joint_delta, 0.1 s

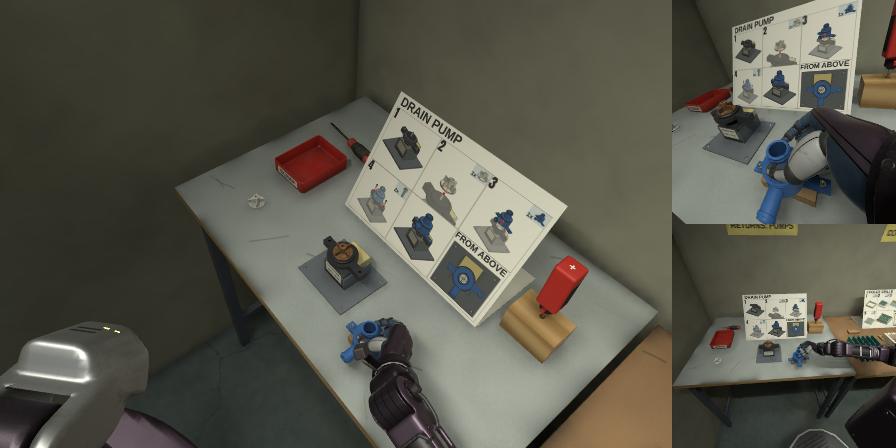R joints 36 44 -61 125 13 -54 112, 474 -16 78, 20 75 -63, 96 -27 -1, 18, tips 13 17 105, 13 58 105, 5 38 53, -8 36 47, -18 35 43. Torso joints 680. Base. Camera 82 -195 891, 54 35 -77, 55 -84 0

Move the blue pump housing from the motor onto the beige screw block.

R502501501502502498500514t500489500i500512500m500499504r500500502l501499502 B500500500
